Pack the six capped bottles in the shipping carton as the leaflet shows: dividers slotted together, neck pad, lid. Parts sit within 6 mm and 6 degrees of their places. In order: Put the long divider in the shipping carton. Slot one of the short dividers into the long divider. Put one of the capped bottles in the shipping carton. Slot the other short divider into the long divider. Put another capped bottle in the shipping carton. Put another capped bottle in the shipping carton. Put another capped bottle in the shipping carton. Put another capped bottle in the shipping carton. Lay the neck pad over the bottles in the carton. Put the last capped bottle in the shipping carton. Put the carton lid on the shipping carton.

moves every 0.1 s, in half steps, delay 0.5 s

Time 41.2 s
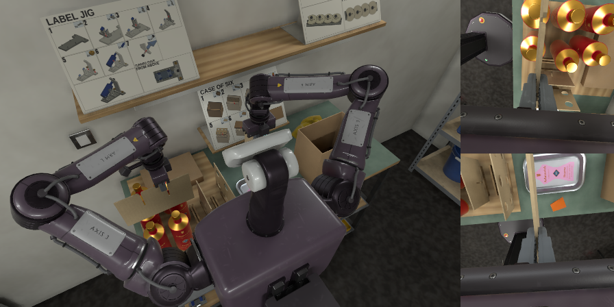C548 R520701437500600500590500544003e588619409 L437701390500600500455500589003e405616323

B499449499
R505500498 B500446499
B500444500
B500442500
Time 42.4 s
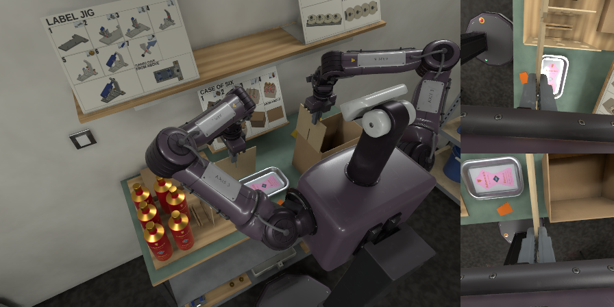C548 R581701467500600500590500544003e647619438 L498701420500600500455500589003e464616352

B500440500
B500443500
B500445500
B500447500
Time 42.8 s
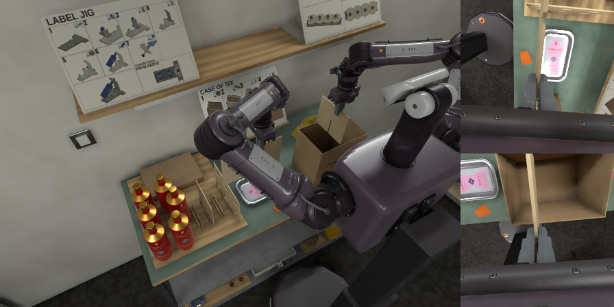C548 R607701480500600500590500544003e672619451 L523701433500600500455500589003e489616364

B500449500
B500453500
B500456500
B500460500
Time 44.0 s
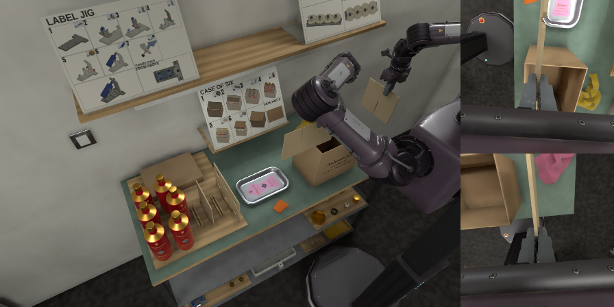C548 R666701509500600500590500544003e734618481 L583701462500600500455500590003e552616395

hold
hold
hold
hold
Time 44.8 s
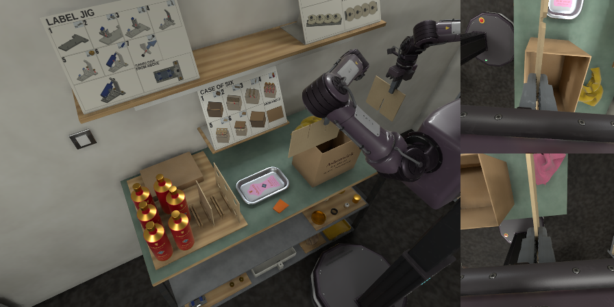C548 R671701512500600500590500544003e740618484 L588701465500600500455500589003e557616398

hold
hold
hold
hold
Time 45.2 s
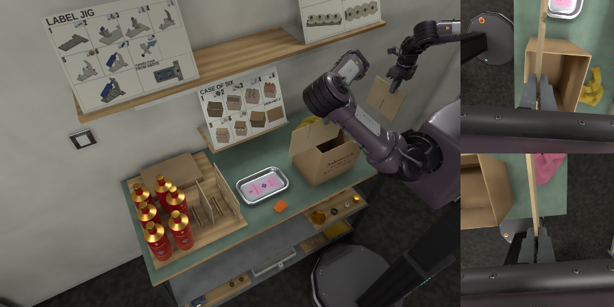C548 R672701512500600500590500544003e740619484 L588701465500600500455500590003e557616398

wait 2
L506498501
L511498505500502500500
L519500512500504500500
L526500522500506500500
L534498527500508500500
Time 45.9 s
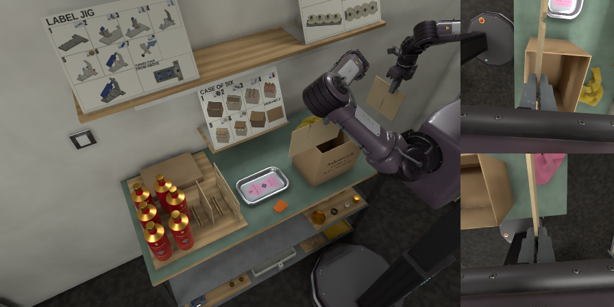C548 R672701512500600500590500544003e740619484 L588701465500600500455500590003e557616398

L542498533502508501500
L548500540502510501500
L553500544500512500500e544494556
L552500546501512498500
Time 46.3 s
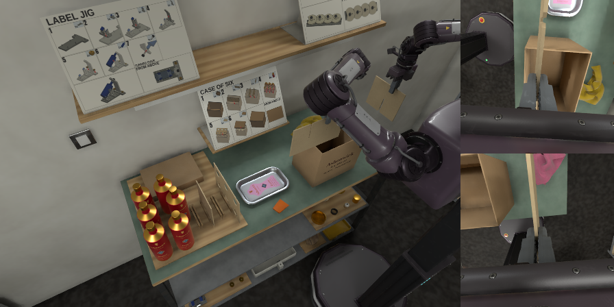C548 R671701512500600500590500544003e740619484 L590701467500600499457501590003e558616400

L553500544503510499500
L550500541502510501500
L546502539500510500500
L540506534501508498500
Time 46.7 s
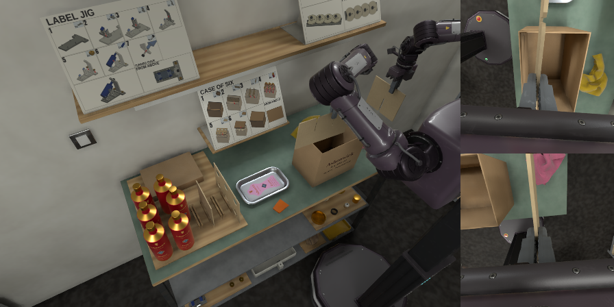C548 R672701512500600500590500544003e740619484 L599702475500600500463500593003e564615410

L534508527503508499500e539504532
L524510519502506501500
L514510513500504500500
L507512505
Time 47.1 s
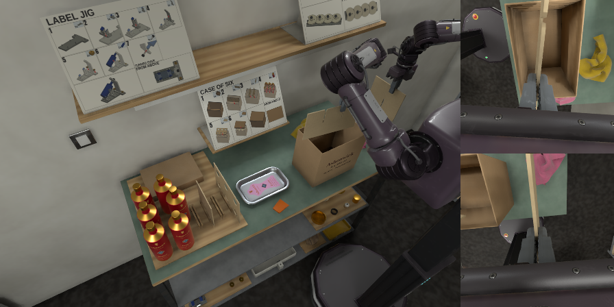C548 R672701512500600500590500544003e740618484 L612702487500600500472500596003e577615424

L502512501
L499510497
L498506495
hold
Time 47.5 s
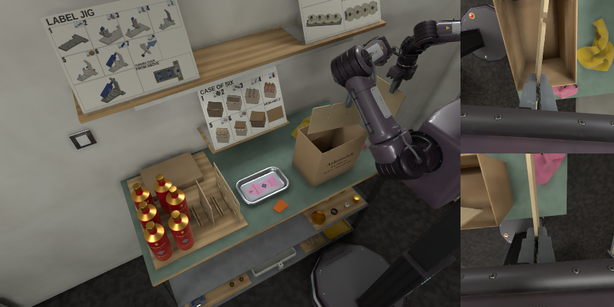C548 R672701512500600500590500544003e740618484 L618704493500600500477500597003e582615428

hold
hold
hold
L499500497
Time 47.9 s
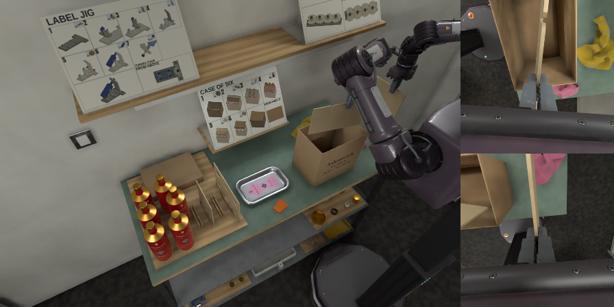C548 R672701512500600500590500544003e740618484 L619707495500600500478500597003e583617430

hold
hold
hold
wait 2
L496498494
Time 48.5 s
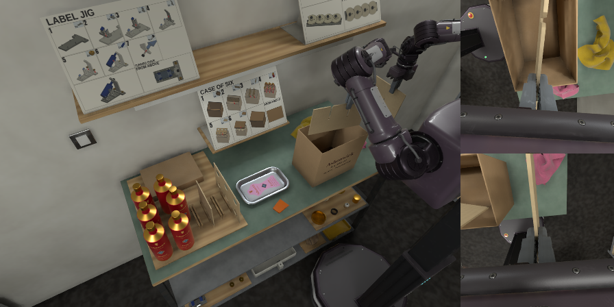C548 R672701512500600500590500544003e740619484 L619707494500600500478500597003e583617430

hold
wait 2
L500500496
L500502496
L500506496
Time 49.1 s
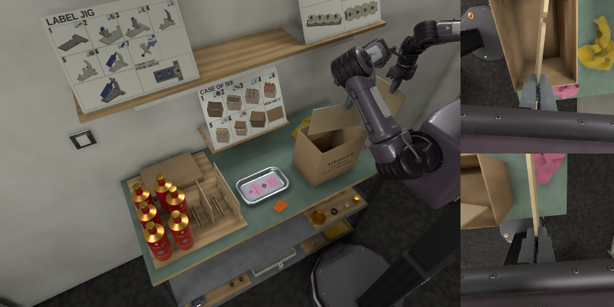C548 R672701512500600500590500544003e740618484 L619707494500600500478500597003e583617430

L497510497
L497516497
L500518496
L500522496
L500528496
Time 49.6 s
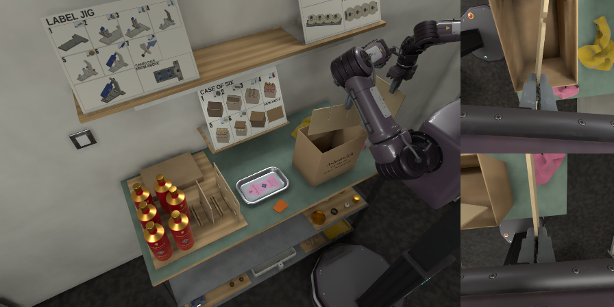C548 R672701512500600500590500544003e740618484 L619707494500600500478500597003e582617430

L500532496
L499536497502500501500
L499538497
L500542496500498500500
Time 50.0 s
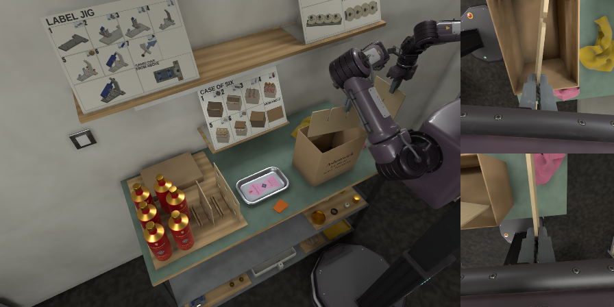C548 R672701512500600500590500544003e740618484 L619712494500600500478500597003e582620431

L499544497
L498544499500498500500e506522516
L498544499502498501500
L498546499502498501500
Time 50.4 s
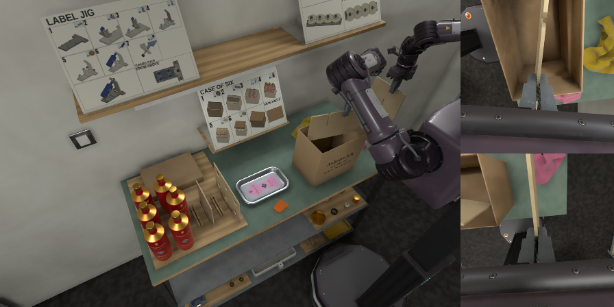C548 R672701512500600500590500544003e740618484 L619719494500600500478500597003e581624434

L499546497500496500500
L499546497
L499546497
L498546495501498498500
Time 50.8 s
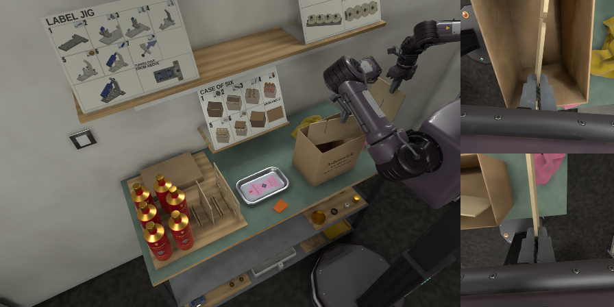C548 R672702512500600500590500544003e740619484 L619730495500600500476500597003e581629437

L497546497
L499546497502496501500e509528515
L499544497502496501500
L501542498500496500500
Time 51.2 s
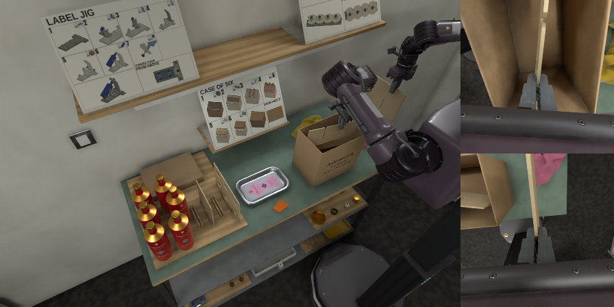C548 R672701512500600500590500544003e740619484 L619740495500600500474500597003e581636440

L499538497500494500500
L499534497500494500500
L498528499502492501500
L499526497502490501500
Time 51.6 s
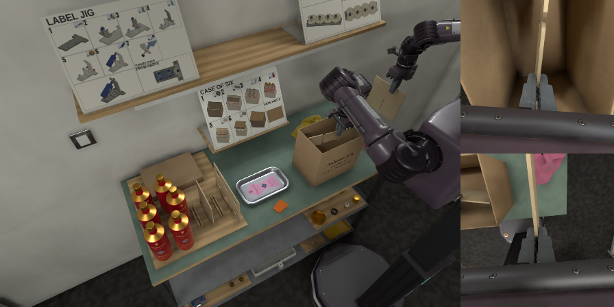C548 R672701512500600500590500544003e740618484 L619750495500600500472500596003e581640442

L497526497500490500500
L496524498501490498500
L496522498501490498500
L496520500500492500500
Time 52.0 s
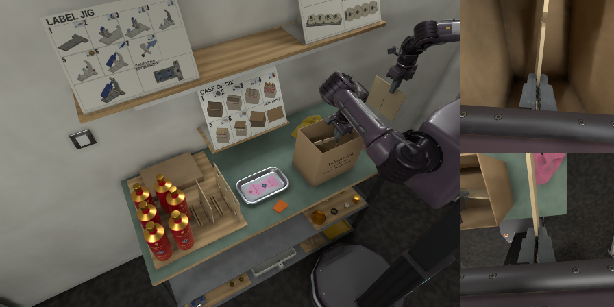C548 R672702512500600500590500544003e740618484 L619759495500600500468500595003e582647444

L498516499500494500500e503526503
L499512497502494501500
L497506497
L499502497500498500500
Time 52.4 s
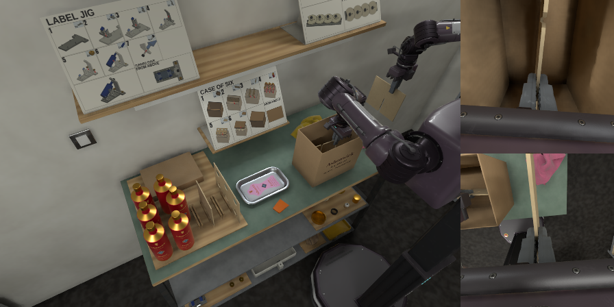C548 R672701512500600500590500544003e740618484 L618765495500600500461500592003e582652445

hold
hold
hold
hold
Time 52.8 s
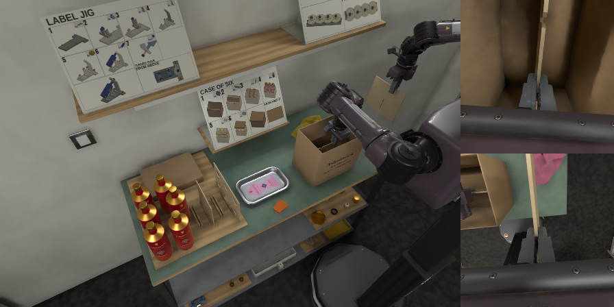C548 R672702512500600500590500544003e740619484 L618769496500600500456500590003e582656446

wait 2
L499500497
L499502497
L500504496
L499504497
L501502498
L501502498
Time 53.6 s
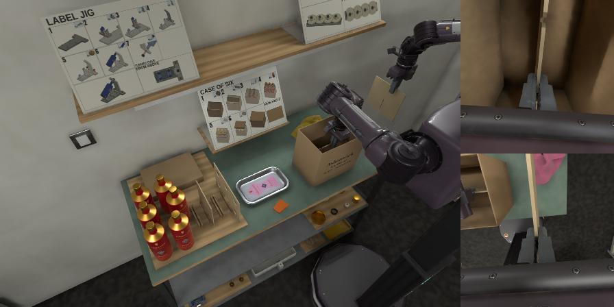C548 R672701512500600500590500544003e740619484 L618770496500600500455500589003e582656446

L499502497
L499502497
L499502497
L500502496
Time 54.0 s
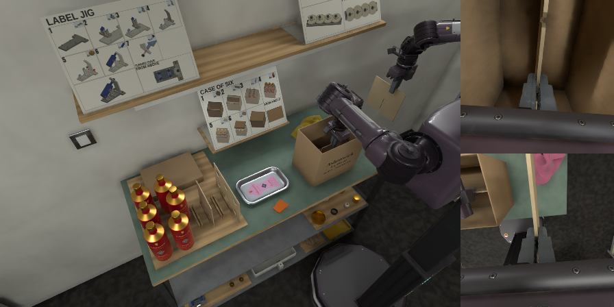C548 R672701512500600500590500544003e740619484 L618771496500600500455500589003e583657446

L500502496
L499502497
L499502497
L499498497
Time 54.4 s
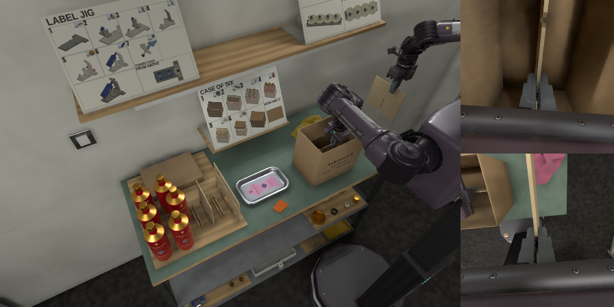C548 R672701512500600500590500544003e740619484 L618772496500600500455500589003e583658446

hold
hold
hold
hold
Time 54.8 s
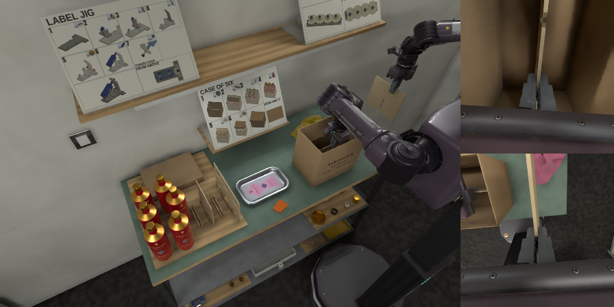C548 R672701512500600500590500544003e740619484 L618772496500600500455500589003e583658446

hold
hold
hold
hold
hold
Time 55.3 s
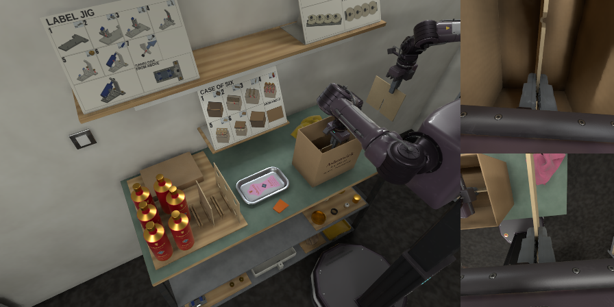C548 R672701512500600500590500544003e740619484 L618772496500600500455500589003e583658446

hold
L499498497500500500515
L499498497500500500508
hold
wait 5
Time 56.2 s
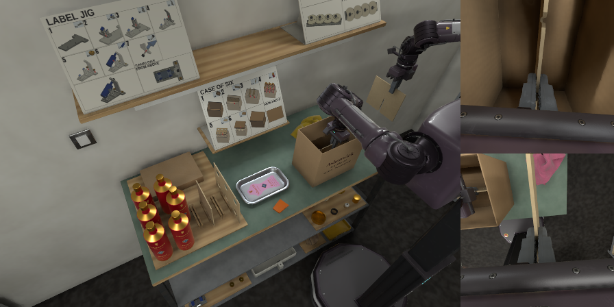C548 R672701512500600500590500544003e740619484 L618772496500600500455500589011e583658446

L500498496500500500503
L500496496500500500506
L499490497
L499486497500500500510
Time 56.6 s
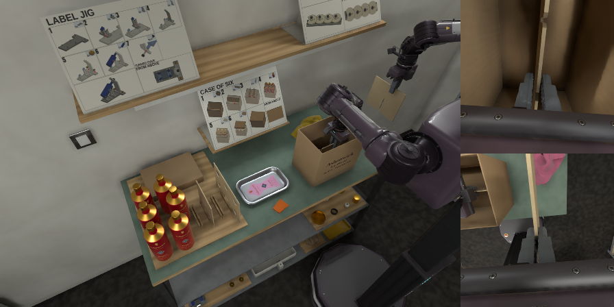C548 R672701512500600500590500544003e740619484 L618772496500600500455500589011e583658446

L500484496
L500482496501500498505
L497478497
L497474497
L499470497
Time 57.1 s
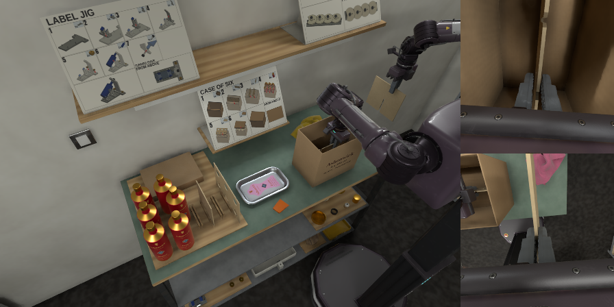C548 R672701512500600500590500544003e740619484 L618771496500600500455500589011e583658446

L501466498500500500504
L501456498
L502446496500498500503
L500434496
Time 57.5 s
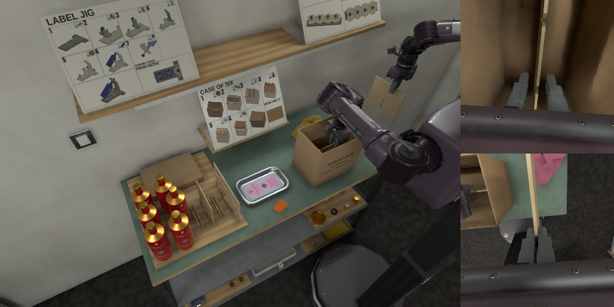C548 R672701512500600500590500544003e740619484 L618767496500600500455500589024e582655445

L498428495e500456489
L498420495
L500416496500502500507
L494418493
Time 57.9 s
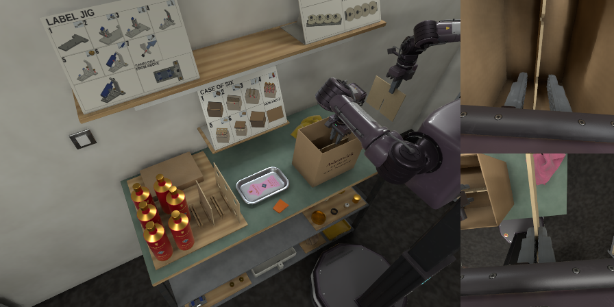C548 R672701512500600500590500544003e740619484 L618758497500600500455500589031e580649443

L487424490497500501504
L477432488
L468442482500500500505e483466473
L458454476
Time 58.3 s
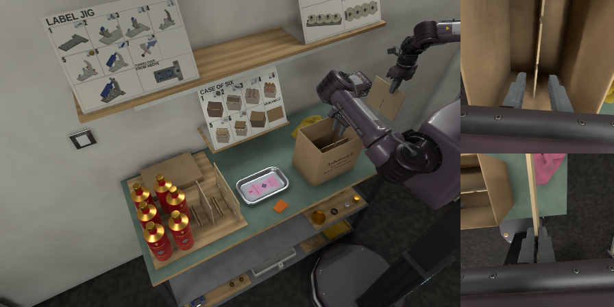C548 R672702512500600500590500544003e740619484 L618744496500600501455500589031e579641441

L447462471500500500504
R494498493 L440466468
R490498493500502500500 L436468466500498500505
R481500490500504500500 L437468465e468482454
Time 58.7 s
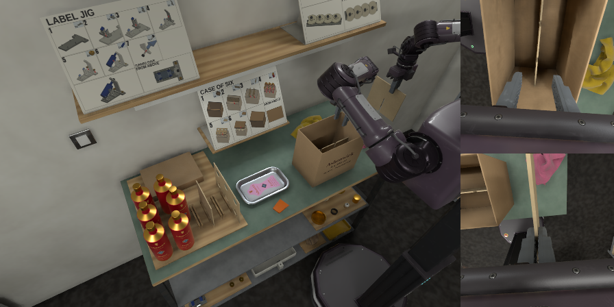C548 R672701512500600500590500544003e740619484 L615725495500600500455500589047e575630434

R469500485500504500500 L438468463498500499504
R459498483500506500500 L439468465
R452498480500508500500 L439472465
R444498478502510501500 L442474467
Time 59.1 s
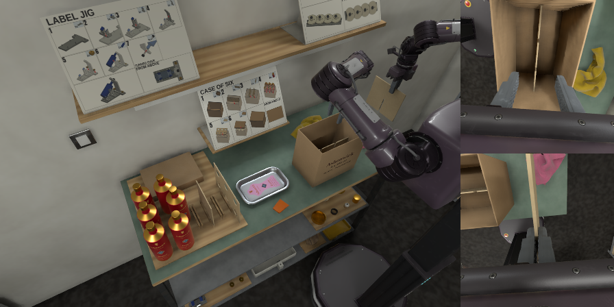C548 R671701512500600500590500544003e740619484 L605718489500600500455500589051e569627426

R440500477502510501500 L450476470e485490463
R441500475500510500500 L459480474e495482470
R443500476499510502500 L469484480e503480477
R443500476499510502500 L479488487
